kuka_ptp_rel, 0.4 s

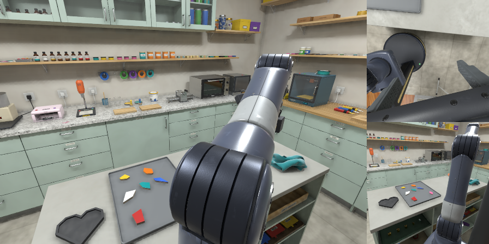R joints 80 15 52 0 113 -80, 126 -380 354, 0 0 -100, 0 -100 0, 110. Torso joints 418. Base. Head -49 22. Camera 2 80 621, 61 -70 -38, -75 -66 0

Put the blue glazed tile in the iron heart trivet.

SET_base({forward 6.1, left -29.1, turn_left 0.48})
